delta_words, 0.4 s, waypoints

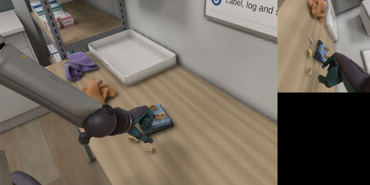R -31 538 487, 53 84 -1, 2 0 100, 13, tips 15 27 124, 15 67 126, 7 43 73, -10 42 65, -21 40 58. Camera 604, -7 60 79, 99 12 0

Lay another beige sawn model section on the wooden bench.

R right 21 up 18 away 91 ccw 9 tipleft 5t500500500i500500500m500500501r500498501l500499502
